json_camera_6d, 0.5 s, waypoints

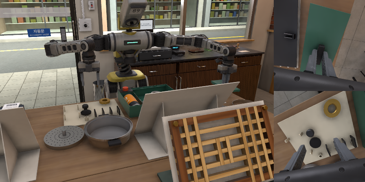R -256 -43 1240, 1 93 36, 99 -5 12, 70. L 580 -54 1465, 2 93 36, 97 -10 21, 13. Base. Camera 564, -1 -93 -36
{"right": {"position": [-0.256, -0.043, 1.240], "rotation": [-0.135, -0.356, 0.925, 0.991, -0.054, 0.123], "gripper": 0.070}, "left": {"position": [0.580, -0.054, 1.465], "rotation": [-0.235, -0.350, 0.907, 0.972, -0.100, 0.214], "gripper": 0.013}, "base": [0.000, 0.000, 0.000]}

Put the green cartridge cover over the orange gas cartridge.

{"right": {"position": [-0.257, -0.043, 1.240], "rotation": [-0.135, -0.356, 0.925, 0.991, -0.054, 0.123], "gripper": 0.070}, "left": {"position": [0.535, -0.104, 1.425], "rotation": [-0.235, -0.351, 0.906, 0.972, -0.100, 0.214], "gripper": 0.008}, "base": [0.000, 0.000, 0.000]}
